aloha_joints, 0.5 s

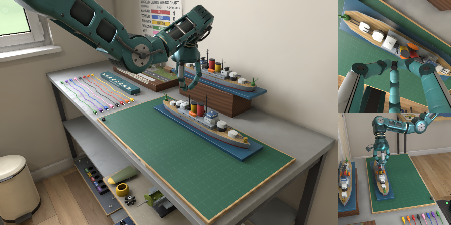R joints -8 40 68 40 -100 108, 578 139 162, -1 0 -100, 1 -100 0, 12, tips 0 -16 153, 12 7 152, -12 7 152. Torso joints 771. Base. Camera 57 -527 491, 49 74 -46, 82 -57 -5
[-0.138, 0.698, 1.186, 0.700, -1.737, 1.879, 0.08, 0.000, -0.016, 0.153, 0.012, 0.007, 0.152, -0.012, 0.007, 0.152, 0.771, 0.000, 0.000, 0.000]

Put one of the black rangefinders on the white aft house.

[-0.180, 0.778, 0.812, 0.693, -1.524, 1.666, 0.06, 0.000, -0.013, 0.151, 0.012, 0.005, 0.152, -0.012, 0.005, 0.152, 0.771, 0.000, 0.000, 0.000]
